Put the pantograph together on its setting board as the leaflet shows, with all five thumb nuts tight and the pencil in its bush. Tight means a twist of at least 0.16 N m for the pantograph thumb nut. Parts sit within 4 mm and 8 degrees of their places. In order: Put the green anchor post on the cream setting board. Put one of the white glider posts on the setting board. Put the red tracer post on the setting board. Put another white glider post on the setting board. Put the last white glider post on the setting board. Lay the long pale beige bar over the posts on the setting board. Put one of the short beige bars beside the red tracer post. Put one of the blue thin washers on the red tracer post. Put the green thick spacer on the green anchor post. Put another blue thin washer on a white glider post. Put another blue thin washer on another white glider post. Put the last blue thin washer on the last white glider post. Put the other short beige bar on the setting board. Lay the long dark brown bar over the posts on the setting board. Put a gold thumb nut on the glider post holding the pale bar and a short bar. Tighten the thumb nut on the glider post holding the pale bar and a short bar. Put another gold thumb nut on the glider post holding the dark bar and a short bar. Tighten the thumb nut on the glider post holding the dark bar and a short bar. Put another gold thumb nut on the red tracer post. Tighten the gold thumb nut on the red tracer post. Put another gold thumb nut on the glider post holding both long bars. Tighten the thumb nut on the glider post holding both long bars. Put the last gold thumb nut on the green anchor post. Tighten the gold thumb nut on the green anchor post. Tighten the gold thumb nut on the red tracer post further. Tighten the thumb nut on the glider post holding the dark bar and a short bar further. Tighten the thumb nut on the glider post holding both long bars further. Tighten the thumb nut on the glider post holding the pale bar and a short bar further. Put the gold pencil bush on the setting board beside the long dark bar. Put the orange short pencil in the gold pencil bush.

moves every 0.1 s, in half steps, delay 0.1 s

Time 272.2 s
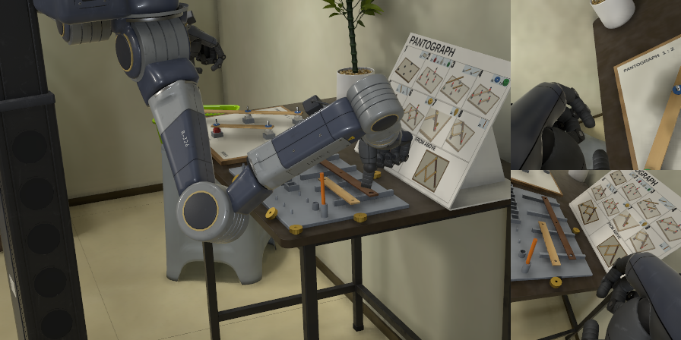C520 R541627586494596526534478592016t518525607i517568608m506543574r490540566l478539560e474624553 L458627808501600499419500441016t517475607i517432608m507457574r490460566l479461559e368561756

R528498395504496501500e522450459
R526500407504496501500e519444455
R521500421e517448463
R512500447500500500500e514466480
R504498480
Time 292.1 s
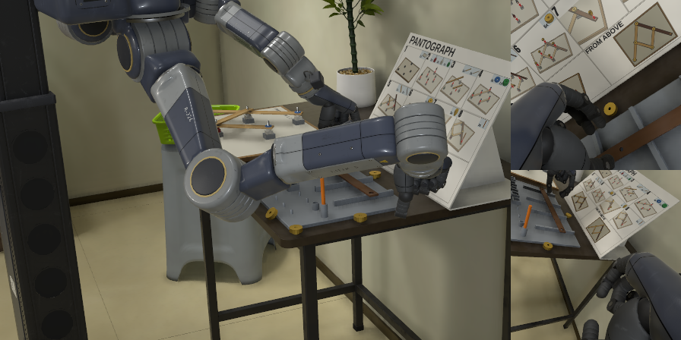C520 R549628557492595529532475591016t518525607i517568608m506543574r490540566l478539560e480609541 L535641674500600500407500464031t515476625i524431625m506430625r490460566l478461560e469568731

hold
L498502502
L498518502
L497534504
L497538504
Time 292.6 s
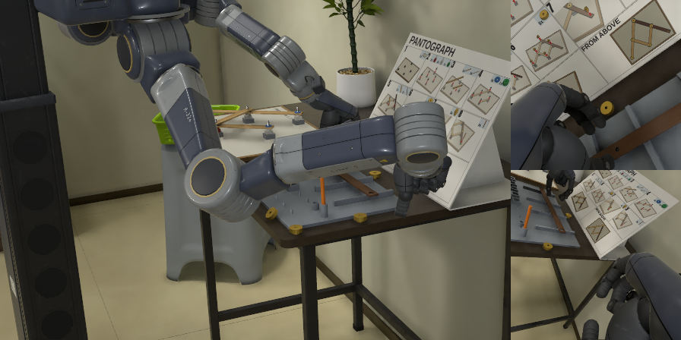C520 R549627557492595529532475591016t518525607i517568608m506543574r490540566l478539560e480609541 L535643674500600500407500463031t515476625i524431625m506430625r490460566l478461560e469570730

L498534502
L498526500e503510493
L498520502
L498514502
L498512502
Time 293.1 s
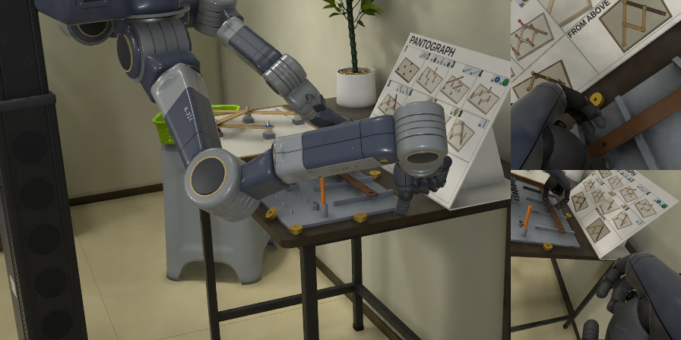C520 R549627557492595529532475591016t518525607i517568608m506543574r490540566l478539560e480609541 L535652674500600500407500463031t515476625i524431625m506430625r490460566l478461560e470574729

L498508500
L498504500
hold
hold
Lt500495500i500503501m501503501
Lt500494500m501504501
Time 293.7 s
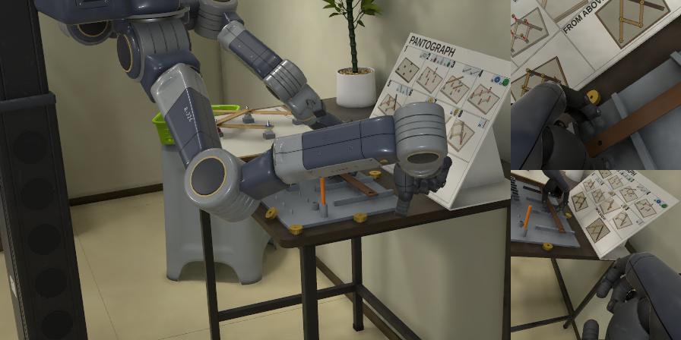C520 R549627557492595529532475591016t518525607i517568608m506543574r490540566l478539560e480609541 L535654674500600500407500463031t515476625i524431625m506430625r490460566l478461560e470576729

Lt500494500i500504500m500504500
Lt500495500i500507500m500506500
Lt500495500i500507500m500506500
Lt500495500i500506500m500505500
Lt500494499i499504499m500502499
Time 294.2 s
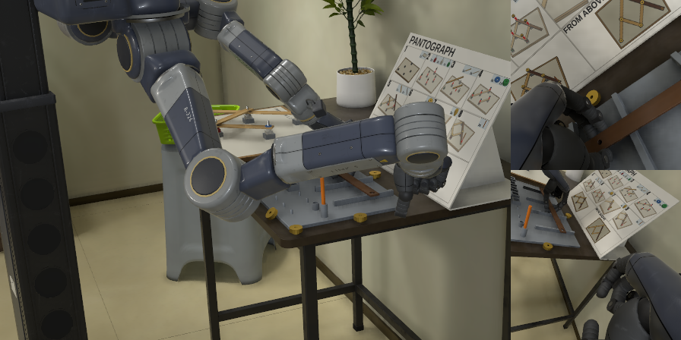C520 R549627557492595529532475591016t518525607i517568608m506543574r490540566l478539560e480609541 L535654674500600500407500463018t515470625i524436626m506436626r490460566l478461560e470576729

Lt502483494i498508497m499506496r500500498l501499498
Lt503473489i498512495m499511494r500500497
Lt504471487i498514494m499513494l501499497
Li498516494m499514494r500500497l501500497
L498496502r500500497
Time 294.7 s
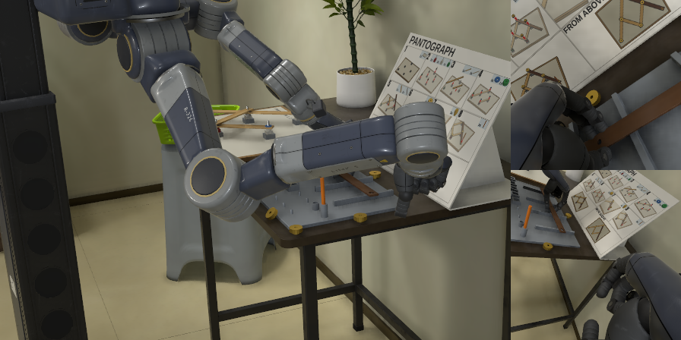C520 R549627557492595529532475591016t518525607i517568608m506543574r490540566l478539560e480609541 L535654674500600500407500463014t515467624i524438626m506438625r490460564l479460558e470576729

L498478502t503473489r500500497l500500498
L497458504500502498500r500500497l500500498
L492436511500512498500e487458526
L485424526500522500500r500499497l500499498e473448546
Re502498500 L472438554500528500500e448456570
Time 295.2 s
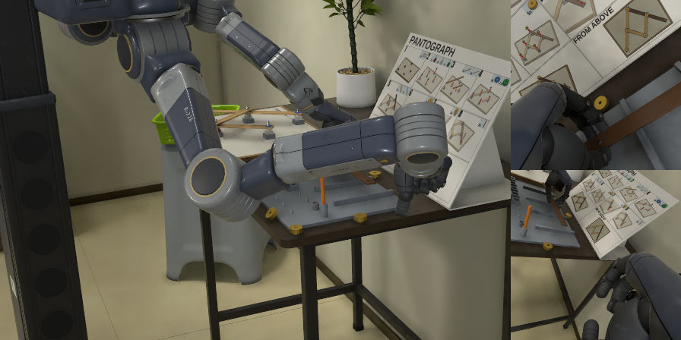C520 R549627557492595529532475591016t518525607i517568608m506543574r490540566l478539560e480609541 L535646675501600500406501467014t515467624i525439625m505438625r490460560l479460554e468571732

L458466582498530500500e425470586
L454486595498530502500r500499498l500499498e410482587
L453494597500530502500e404482578
L452500595500532500500e405480562
L452500595500532500500r500498499e400476555
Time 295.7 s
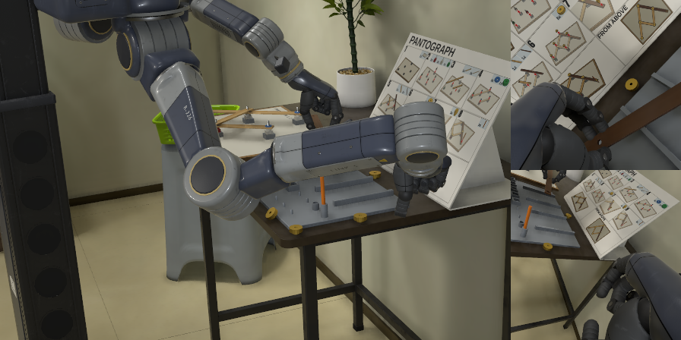C520 R549627557492595529532475591016t518525607i517568608m506543574r490540566l478539560e480609541 L525637695500600499400500494014t515467624i525439625m505438625r490459557l478459551e448562753

L452498595500532500500e405476541
L454498595500532500500e409480532
L454500595500530500500
L456500595500530502500
L454500593500532502500
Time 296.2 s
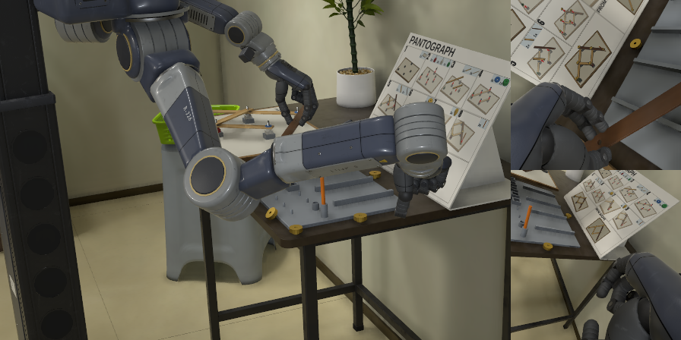C520 R549627557492595529532475591016t518525607i517568608m506543574r490540566l478539560e480609541 L513637718500600499402500520014t515467624i525439625m505438625r490457556l478459551e422557764

L452500593500532500500
L455500589500530500500e442556503
L459504580500528500500e462544499
L466508561500524500500e478532498
L475510544500518500500
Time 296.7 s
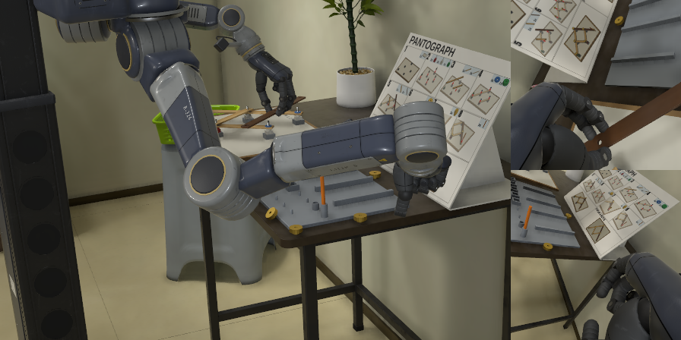C520 R549627557492595529532475591016t518525607i517568608m506543574r490540566l478539560e480609541 L500637745500600499412500548014t515467624i525439625m505438625r490457556l478459551e403571766

L485514526
L492516511
L495510503
L498504500
hold
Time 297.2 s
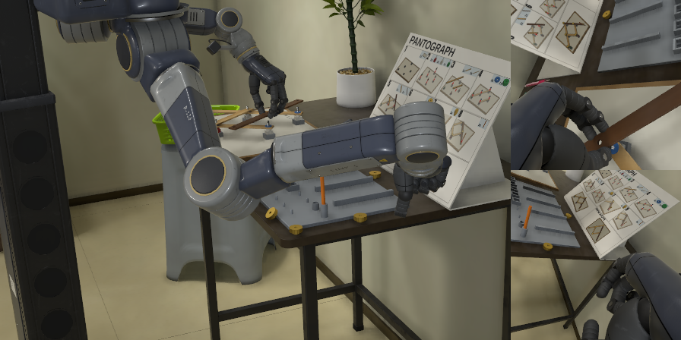C520 R549627557492595529532475591016t518525607i517568608m506543574r490540566l478539560e480609541 L497641752499600499416500555014t515467624i525439625m505438625r490457556l478459551e401576766

L498500500500502500500
L498498500
hold
hold
L498504500
